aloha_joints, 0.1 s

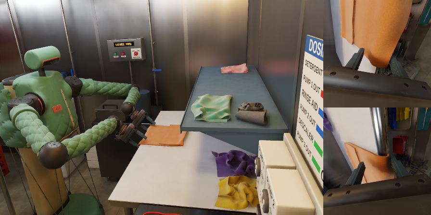R joints 81 38 -98 128 -155 80 -1, 707 -19 906, 77 13 -63, -62 -11 -78, 65. L joints 60 57 -75 135 21 -82 -12, 686 209 904, 77 2 -63, -63 -1 -77, 65. Torso joints 625. Base. Camera 1306 -1340 1646, -30 89 -34, 95 30 -8
[1.048, 0.999, -1.311, 2.358, 0.373, -1.426, -0.202, 0.59, 1.420, 0.658, -1.705, 2.234, -2.712, 1.394, -0.016, 0.59, 0.625, 0.000, 0.000, 0.000]

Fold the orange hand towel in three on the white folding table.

[1.049, 1.004, -1.305, 2.376, 0.344, -1.430, -0.192, 0.55, 1.425, 0.663, -1.703, 2.252, -2.749, 1.401, 0.001, 0.56, 0.625, 0.000, 0.000, 0.000]
